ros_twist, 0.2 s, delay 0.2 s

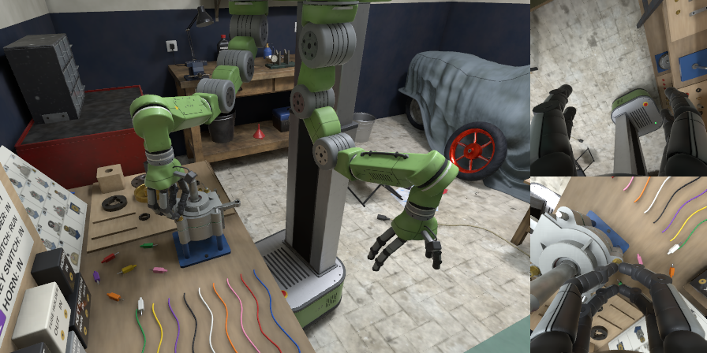R 554 186 165, 0 1 -100, 85 53 0, 0, tips 19 -8 145, 18 7 145, -18 6 146, -18 -7 146. L 114 573 70, 0 0 -100, 85 -53 0, 126, tips 18 74 147, 18 -74 147, -18 -74 147, -18 74 147. Base. Camera 693 832 645, -47 -71 -52, -83 55 -1

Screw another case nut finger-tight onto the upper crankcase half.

right_twist: {linear: {x: 0.000, y: 0.000, z: 0.000}, angular: {x: 0.00, y: 0.00, z: 0.00}}
right_gripper: {position: 0.016}
right_thumb: {thumb_x: 0.000, thumb_y: -0.021, thumb_z: 0.003}
right_index: {index_x: 0.000, index_y: 0.027, index_z: 0.007}
right_middle: {middle_x: 0.000, middle_y: 0.026, middle_z: 0.004}
right_ring: {ring_x: 0.000, ring_y: -0.021, ring_z: 0.005}
left_twist: {linear: {x: 0.000, y: 0.000, z: 0.000}, angular: {x: 0.00, y: 0.00, z: 0.00}}
left_gripper: {position: 0.126}
left_thumb: {thumb_x: 0.000, thumb_y: 0.000, thumb_z: 0.000}
left_index: {index_x: 0.000, index_y: 0.000, index_z: 0.000}
left_middle: {middle_x: 0.000, middle_y: 0.000, middle_z: 0.000}
left_ring: {ring_x: 0.000, ring_y: 0.000, ring_z: 0.000}
cmd_vel: {linear: {x: 0.000, y: 0.000}, angular: {z: 0.00}}
